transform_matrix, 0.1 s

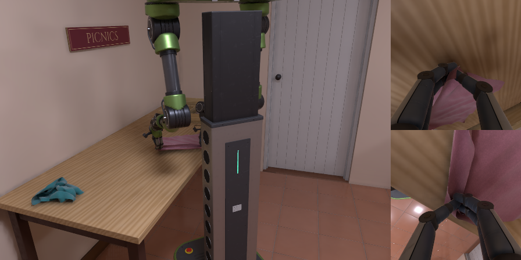R 350 -65 18, 19 9 -98, 98 6 19, 0, tips 0 0 144, 12 3 146, -12 7 148. L 400 216 45, 27 -6 -96, 94 22 25, 0, tips 0 -2 143, 12 -6 148, -12 -13 151. Base. Camera -1192 591 726, 88 -34 -34, -38 -93 -3
right matrix: -0.073 0.979 0.188 0.350 0.994 0.056 0.095 -0.065 0.082 0.194 -0.978 0.018; gripper: 0.000; thumb: 0.000 0.000 0.144; index: 0.012 0.003 0.146; middle: -0.012 0.007 0.148
left matrix: -0.198 0.942 0.271 0.400 0.973 0.223 -0.063 0.216 -0.120 0.251 -0.960 0.045; gripper: 0.000; thumb: 0.000 -0.002 0.143; index: 0.012 -0.006 0.148; middle: -0.012 -0.013 0.151
base: 0.000 0.000 0.000

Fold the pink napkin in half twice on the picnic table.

right matrix: -0.067 0.982 0.174 0.346 0.996 0.056 0.064 -0.069 0.053 0.178 -0.983 0.013; thumb: 0.000 0.017 0.134; index: 0.012 -0.012 0.139; middle: -0.012 -0.012 0.139
left matrix: -0.196 0.942 0.274 0.402 0.975 0.218 -0.051 0.222 -0.108 0.257 -0.960 0.047; thumb: 0.000 -0.016 0.135; index: 0.012 0.013 0.139; middle: -0.012 0.013 0.138
